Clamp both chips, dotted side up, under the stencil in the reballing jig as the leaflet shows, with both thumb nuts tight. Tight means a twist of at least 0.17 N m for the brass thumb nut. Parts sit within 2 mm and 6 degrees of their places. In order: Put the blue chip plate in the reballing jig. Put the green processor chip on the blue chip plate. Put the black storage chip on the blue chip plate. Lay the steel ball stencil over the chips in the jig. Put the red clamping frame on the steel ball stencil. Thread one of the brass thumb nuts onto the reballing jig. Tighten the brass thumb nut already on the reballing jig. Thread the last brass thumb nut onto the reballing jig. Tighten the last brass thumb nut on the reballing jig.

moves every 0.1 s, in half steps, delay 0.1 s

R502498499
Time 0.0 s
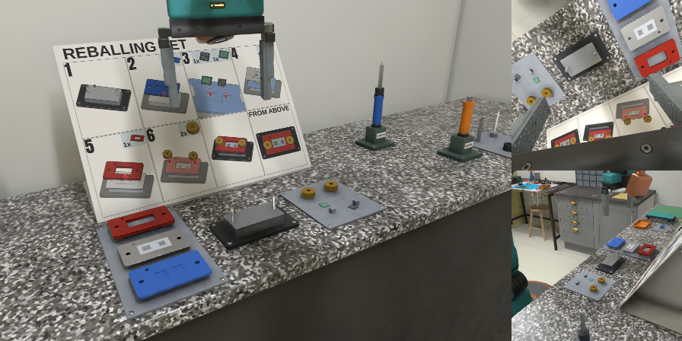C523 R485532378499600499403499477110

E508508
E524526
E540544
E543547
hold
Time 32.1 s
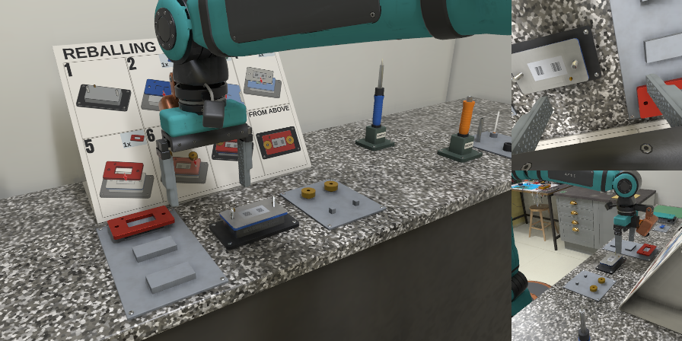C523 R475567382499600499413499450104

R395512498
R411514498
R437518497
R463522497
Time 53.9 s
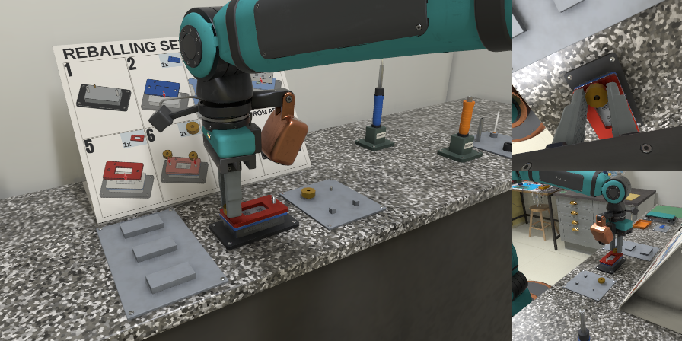C523 R486572377499600501478498598023

R504498500498624500500
R504498501498586500500
R504498500
R504498500500510500500
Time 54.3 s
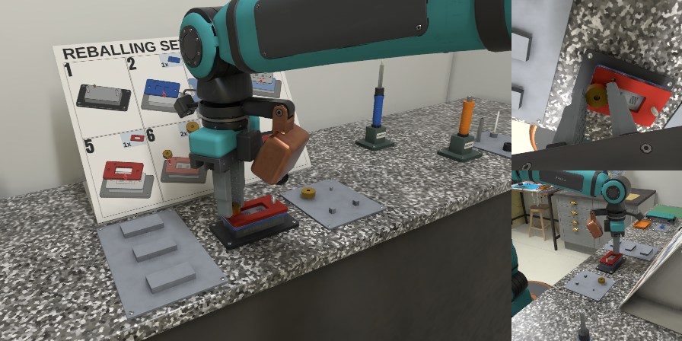C523 R486572377500600502551499586023

hold
hold
R504498499500454500515
R504498499500410500508
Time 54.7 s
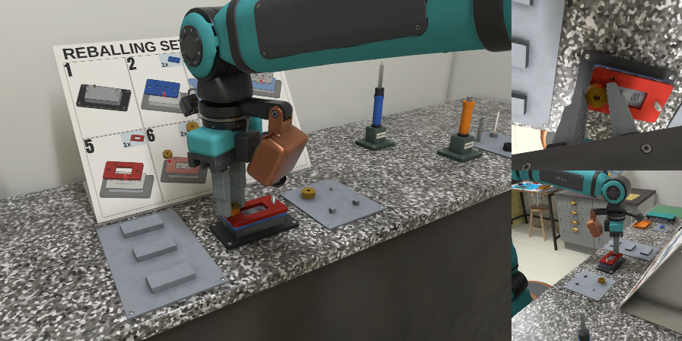C523 R486572377500600501555499584023

R504496500500376500500
R501496497502372499500
R502496498502372500500
R502498498502372500500
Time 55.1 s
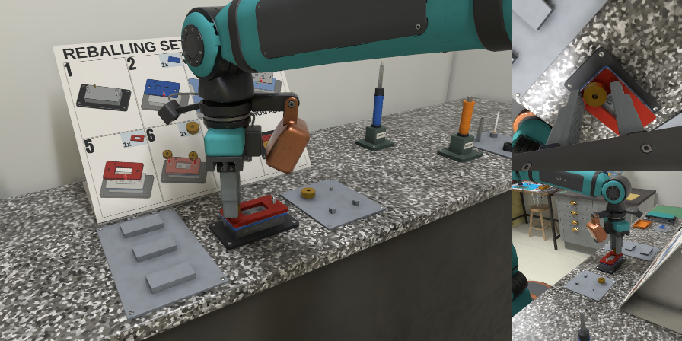C523 R486572378499600501494499600031

R502498499500372500500
R503498499500372500500
R501498498500372500500
R502496499501372502500
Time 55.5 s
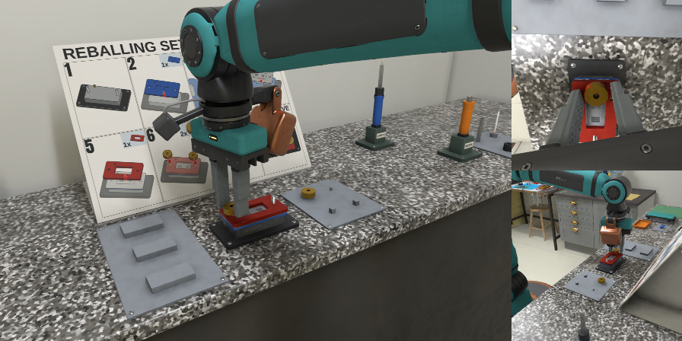C523 R486572378499600500424499564031

R502496499501372502500
R502496499501372502500
R502498500500372500500
R502498498502372500500
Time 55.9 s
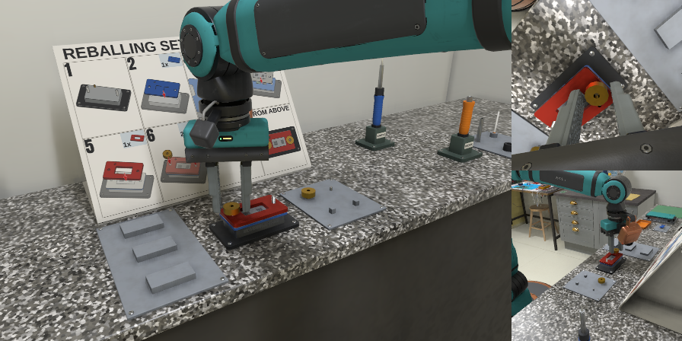C523 R486572378499600499401499489031

R503498499502372501500
R504496497502372501500
R504498498500372500500
R502498499500372500500
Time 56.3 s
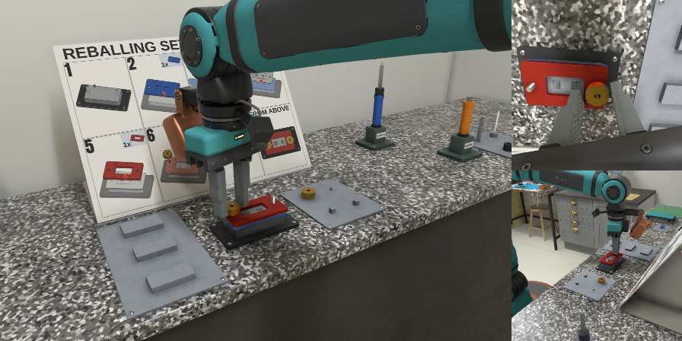C523 R486572378500600499439499421031

R502498499500372500500
R501498498500372500500
R502498498500372500500
R502498498500372500500
